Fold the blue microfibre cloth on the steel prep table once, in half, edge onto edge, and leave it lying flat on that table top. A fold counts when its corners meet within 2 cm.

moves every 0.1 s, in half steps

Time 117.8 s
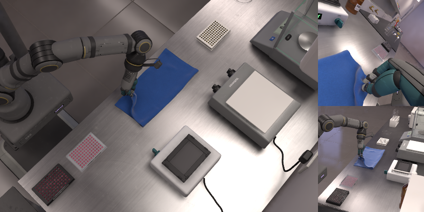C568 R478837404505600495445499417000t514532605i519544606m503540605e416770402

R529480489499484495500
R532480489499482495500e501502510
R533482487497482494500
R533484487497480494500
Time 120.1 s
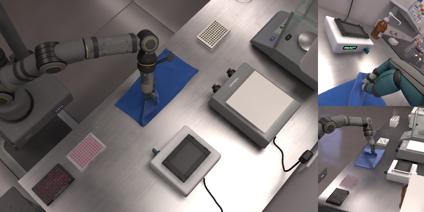C568 R498829397517598495477499403000t514532605i519544606m504539604e419773403

R519500491500492496500
R522502490499490495500
R525502489499490495500
R523502488499488495500
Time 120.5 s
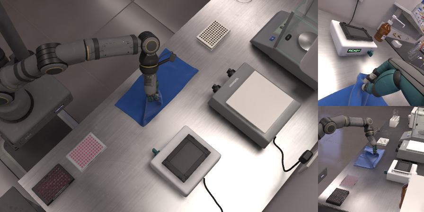C568 R501830396519598495482499402000t514532605i519544606m504539604e419774403

R523500488499488495500
R521500492500490496500
R518500492500492496500
hold
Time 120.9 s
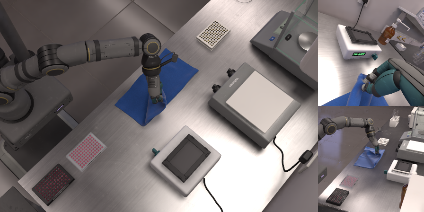C568 R505830395522598496487499401000t514532605i519544606m504539604e420775402

hold
R502500497
hold
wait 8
R491498499500502500500
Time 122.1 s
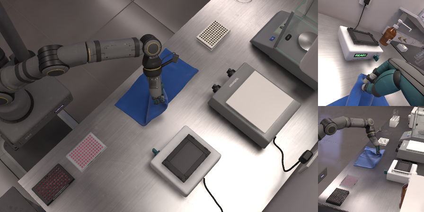C568 R506830394523597496488499401000t514532605i519544606m504539604e420776402

R484498500501506503500
R477498500501510503500
R473498503502514504500
R467498504501516505500
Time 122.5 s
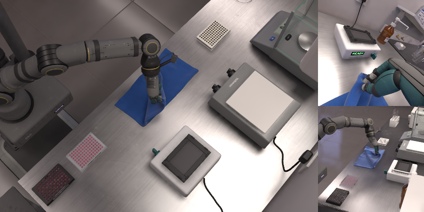C568 R503830394521598495484499401000t514532605i519544606m504539604e420774402

R465498505501516505500
R462500506501518505500
R460502505503518506500
R459504506503520506500
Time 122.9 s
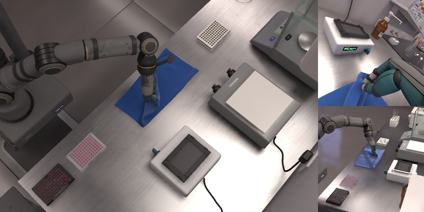C568 R497830396518598494475499403000t514532605i519544606m504539604e418773402

R459506506503520506500
R461510507502520508500
R461512507502520508500
R461514507502520508500
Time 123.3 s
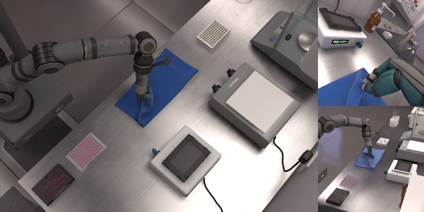C568 R491832397514599494465499406000t514532605i519544606m504539604e417771402

R464514507501518505500
R466514506501518505500
R470514503501516505500
R471514502501514505500
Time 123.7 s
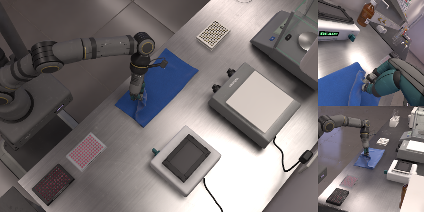C568 R486834398510599494456499410000t514532605i519544606m504539604e417771402

R474512501501512505500
R481506501
hold
hold
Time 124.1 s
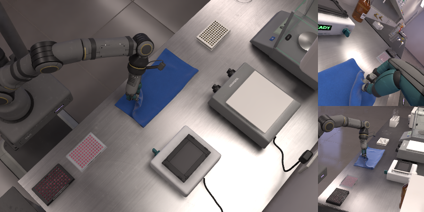C568 R482836399508600494451498413000t514532605i519544606m504539604e416770402

hold
hold
R493502500502504501500
R487506502502506501500
R479510504503508502500
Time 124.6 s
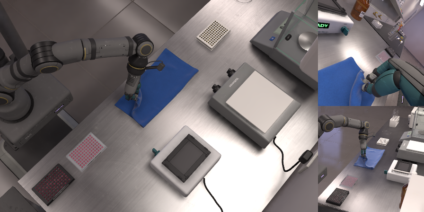C568 R482836399507600494450498414000t514532605i519544606m504539604e416770402

R473512507503510502500
R467514509504512505500
R466516510504512505500
R466518510504512505500
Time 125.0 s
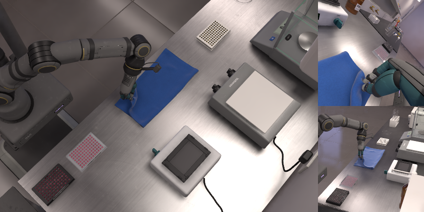C568 R476839401505600496444499417000t514532605i519544606m504539604e415769401

R466522510504512505500
R468522511504512505500
R471522511504512505500e499500506
R476522509504512505500
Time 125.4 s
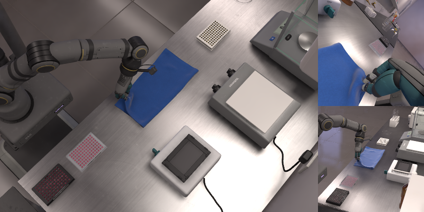C568 R472842403502600498439499421000t514532605i519544606m504539604e414768401

R480520507504510505500
R486514504
hold
R496502500
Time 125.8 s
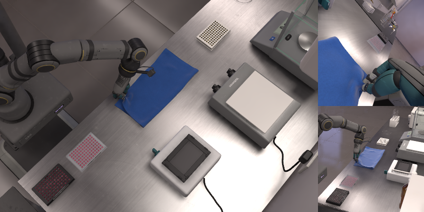C568 R469845404500600499436499423000t514532605i519544606m504539604e414768401

hold
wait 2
Rt500513496i498492497m500500499
Rt499496500i499508501m499515503
Rt499477501i500525501m500529502
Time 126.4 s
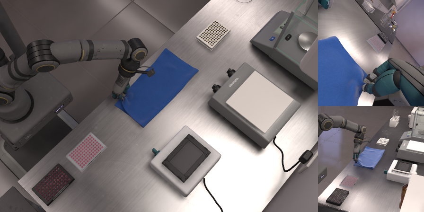C568 R469845404500600499436499423002t513531605i518547606m503546606e414768401

Rt500470500i499528500m500531501
Rt500473499i499525498m501522499
Ri499515498m500514499
Rt500494499i500507499m500507499
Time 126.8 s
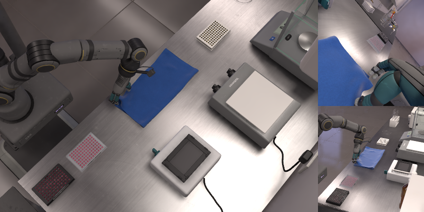C568 R469845404500600499436499423059t513503604i517575606m503574606e414768401

hold
hold
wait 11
R503494495500494500500t500506500i500496500m500495500
R505490491500486500500i500491500
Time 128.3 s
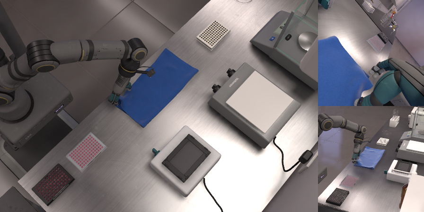C568 R469844404500600499437499423061t513503604i518576606m503576605e414768401

R507488488500480500500i500496500m500495500
R507486483500474500500t500505500i500496500m500495500
R508486482500470500500t500502500i500500499m500499500
R510484478500468500500t500507500i500496500m500498500
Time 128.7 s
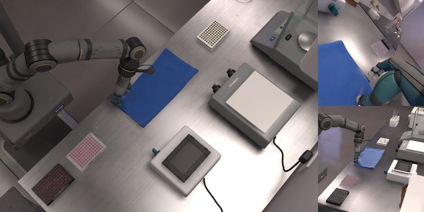C568 R470843402500600499445499416049t513508604i518570606m503570605e413766401

R512484479500466500500t499500500i501500500
R513484478500464500500t500506500i500496500m500497500
R514482476498460499500t500499500i500499500m500498500
R514482476498458499500
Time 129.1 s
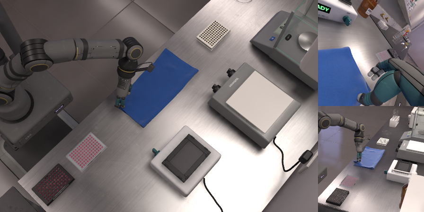C568 R472840398500600499464499407042t513513605i518567605m503568605e410764399

R515484474500458500500t500498500
R516486472500456500500
R518488469500456500500
R521488468500454500500
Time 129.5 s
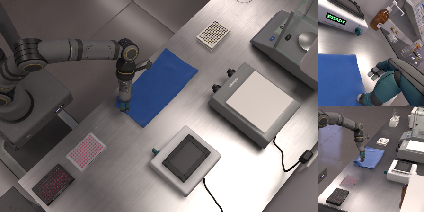C568 R475838394501600499487499401044t513511605i518567605m503568605e407760398

R522492466500454500500
R522494466500454500500
R520496465501454498500
R520498465499454497500
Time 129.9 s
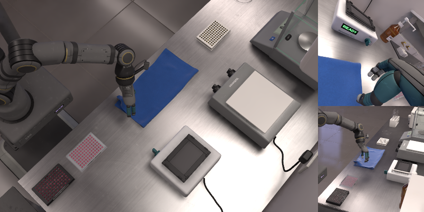C568 R478837389501600499512499401044t513511605i518567605m503568605e403758395

R520502465501454498500
R521504468500454500500
R520506470500456500500
R517508471500458500500
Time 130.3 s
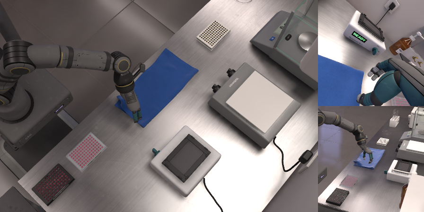C568 R481838384501600499534499406044t513511605i518567605m503568605e401756393

R516508472499458497500
R516510472500460500500
R517512475501462498500
R516512477500464500500
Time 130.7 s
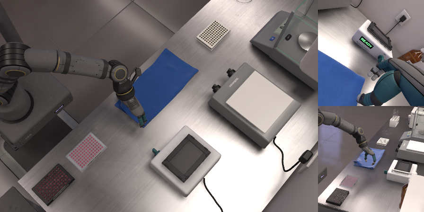C568 R484839380501600500556499417044t513511605i518567605m503568605e399755390

R514510480501466498500
R513510482500470500500
R512508484500472500500
R511508485498476499500
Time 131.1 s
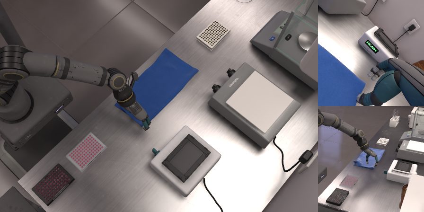C568 R486841377501600500570499428044t513511605i518567605m503568605e399755388

R509504489
R504502493
R500500496501496498500
hold
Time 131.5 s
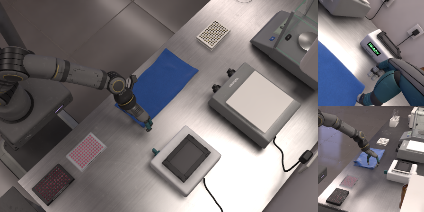C568 R488842375502600499575498433044t513511605i518567605m503568605e399756387

hold
hold
R501504498e505500507
R503510499
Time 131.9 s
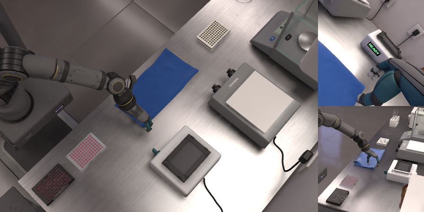C568 R488842375502600500575498434044t513511605i518567605m503568605e398755387

R504516500502500501500
R504518500
R506520501
R505518503
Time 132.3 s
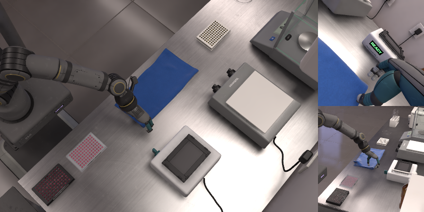C568 R488845376502600500575499434044t513511605i518567605m503568605e400756388

hold
hold
R499502497
hold
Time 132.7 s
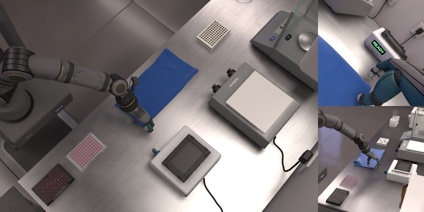C568 R489846376502600500575499434044t513511605i518567605m503568605e401757388

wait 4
R499500497
hold
R499502497
hold
R498504499
hold
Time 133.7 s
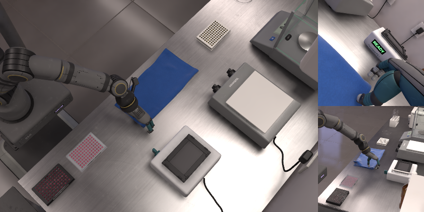C568 R489847376502600500575499434044t513511605i518567605m503568605e402757388

R498504499
hold
R499502497
R499502497
